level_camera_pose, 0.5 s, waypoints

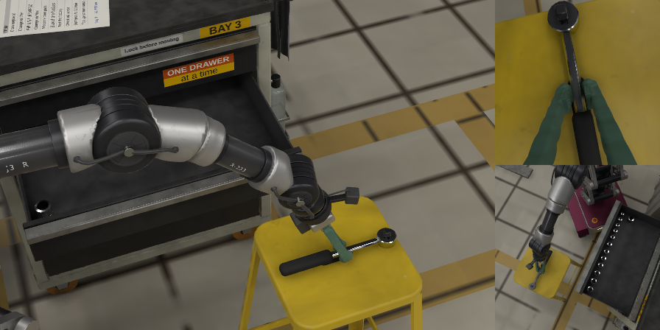R 156 1305 1004, 37 92 13, 35 0 -94, 13. Camera 1974, -2 73 69, 100 2 0
R539826501537592513535500406013

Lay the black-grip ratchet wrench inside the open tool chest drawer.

R538811502536592513535500406000
